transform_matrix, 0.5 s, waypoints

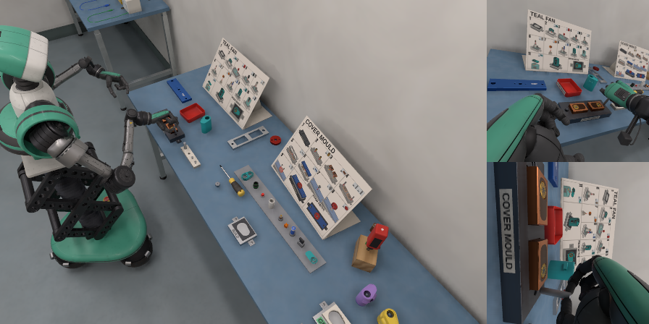R 530 -120 72, 48 -64 -60, 86 48 18, 0, tips 19 36 106, 20 56 108, 7 45 63, -10 43 56, -22 41 51. L 371 175 149, -7 -81 -58, -100 8 0, 30, tips 15 -16 125, 15 -78 125, 6 -44 75, -10 -40 66, -22 -39 60. Base. Camera 187 -1270 1237, 34 54 -77, 85 -52 1
right matrix: -0.179 0.858 0.482 0.530 0.603 0.482 -0.635 -0.120 -0.777 0.177 -0.604 0.072; gripper: 0.000; thumb: 0.019 0.036 0.106; index: 0.020 0.056 0.108; middle: 0.007 0.045 0.063; ring: -0.010 0.043 0.056; little: -0.022 0.041 0.051
left matrix: -0.048 -0.997 -0.066 0.371 -0.578 0.082 -0.812 0.175 0.814 0.000 -0.580 0.149; gripper: 0.030; thumb: 0.015 -0.016 0.125; index: 0.015 -0.078 0.125; middle: 0.006 -0.044 0.075; ring: -0.010 -0.040 0.066; little: -0.022 -0.039 0.060
base: 0.000 0.000 0.000

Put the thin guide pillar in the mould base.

right matrix: -0.219 0.865 0.452 0.530 0.566 0.490 -0.663 -0.120 -0.795 0.111 -0.596 0.069; thumb: 0.020 0.041 0.104; index: 0.020 0.051 0.105; ring: -0.010 0.043 0.055; little: -0.021 0.041 0.051
left matrix: -0.048 -0.997 -0.066 0.371 -0.578 0.082 -0.812 0.175 0.815 0.000 -0.580 0.149; ring: -0.010 -0.040 0.067; little: -0.021 -0.039 0.060
